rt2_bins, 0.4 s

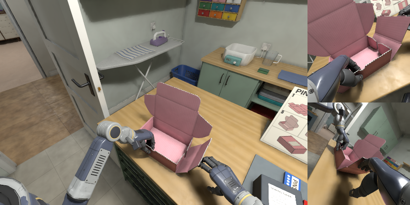R 384 -108 932, 42 33 -85, 66 53 53, 75, tips 15 3 126, 21 92 126, 4 94 126, -12 95 121, -27 94 107. L 456 125 901, -10 -26 -96, -87 49 -4, 0, tips 15 -42 124, 20 -54 125, 4 -53 125, -12 -52 119, -28 -50 109. Base. Head 14 40. Camera 112 21 1488, 74 18 -65, 24 -97 0

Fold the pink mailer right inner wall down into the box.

0 142 149 141 117 141 151 125 129 130 127 128 125 127 128 125 127 128 126 128 128 126 129 128 128 128 128 128 128 255 128 128 128 128 128 128 128 128 128 128 128 128 128 128 128 128 128 128 128 128
